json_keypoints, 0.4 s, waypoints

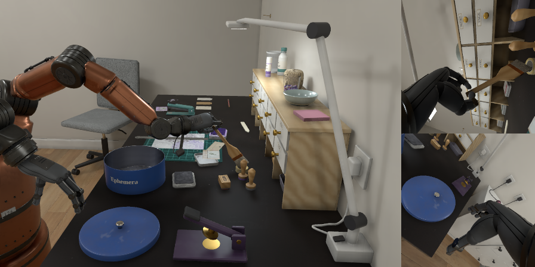R 600 89 905, 0 0 -100, 73 68 0, 81, tips 13 -10 103, 18 89 104, 3 90 105, -11 90 102. L 490 668 902, -14 86 -50, -66 -45 -60, 3, tips 14 -26 92, 15 -47 92, 5 -38 52, -9 -36 47. Camera 1243 -95 1291, -69 63 -35, 67 74 1
{"right": {"points": [599.9, 89.6, 1024.8, 563.1, 55.0, 904.8, 636.7, 123.7, 904.7], "thumb": [12.5, -10.3, 103.3], "index": [17.8, 89.0, 104.3], "middle": [3.3, 89.6, 105.3], "ring": [-10.6, 89.9, 102.2]}, "left": {"points": [506.7, 565.3, 961.7, 482.5, 662.9, 895.2, 498.0, 673.5, 909.2], "thumb": [13.7, -26.5, 92.0], "index": [15.4, -46.6, 91.9], "middle": [5.3, -38.3, 52.4], "ring": [-8.8, -36.1, 46.9]}}

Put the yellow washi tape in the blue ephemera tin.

{"right": {"points": [600.0, 89.2, 1024.5, 563.2, 54.7, 904.6, 636.7, 123.3, 904.4]}, "left": {"points": [529.6, 530.4, 965.7, 482.2, 618.2, 898.3, 493.1, 630.7, 909.8], "thumb": [15.4, -42.0, 83.6], "index": [18.2, -33.6, 83.4], "middle": [5.3, -37.4, 53.3], "ring": [-8.8, -36.2, 46.9]}}
